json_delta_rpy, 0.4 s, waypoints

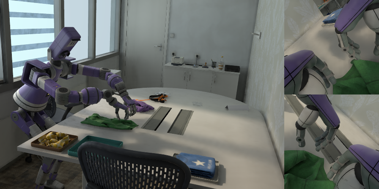R 673 -44 82, 8 6 -99, 84 54 10, 27, tips 15 26 125, 21 68 125, 4 67 126, -13 68 122. L 687 62 82, 9 -5 -99, -89 44 -10, 27, tips 15 -26 124, 21 -68 125, 4 -68 125, -12 -68 122. Base. Camera 1340 -1875 782, -27 93 -26, 95 29 6

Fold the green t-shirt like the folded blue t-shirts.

{"right": {"position": {"x": 64.9, "y": -0.3, "z": -25.8}, "rotation": {"roll": -0.6, "pitch": 0.4, "yaw": -0.8}, "thumb": {"thumb_x": -0.1, "thumb_y": 0.1, "thumb_z": 0.0}, "index": {"index_x": 0.0, "index_y": 0.6, "index_z": -0.2}}, "left": {"position": {"x": 68.8, "y": -12.1, "z": -27.0}, "rotation": {"roll": 0.4, "pitch": 0.2, "yaw": 4.0}, "thumb": {"thumb_x": 0.1, "thumb_y": 0.3, "thumb_z": 0.1}, "index": {"index_x": 0.0, "index_y": 0.8, "index_z": -0.5}, "middle": {"middle_x": 0.0, "middle_y": 0.1, "middle_z": 0.0}}, "base": {"forward": -0.2, "left": 0.0, "turn_left": 0.0}}
